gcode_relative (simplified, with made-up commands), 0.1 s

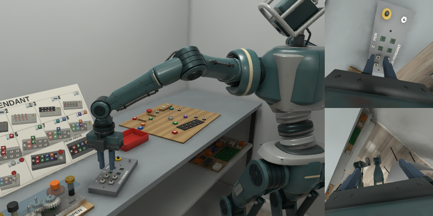R 358 -212 205, 0 0 -100, 0 -100 0, 110. L -86 731 62, 0 -1 -100, -40 -91 0, 25. Base. Camera -919 695 549, 93 -17 -33, -18 -98 0

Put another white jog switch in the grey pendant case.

T2 G91 G1 X18.8 Y-8.3 Z0.3 A0.0 B0.0 C1.3 S28.9
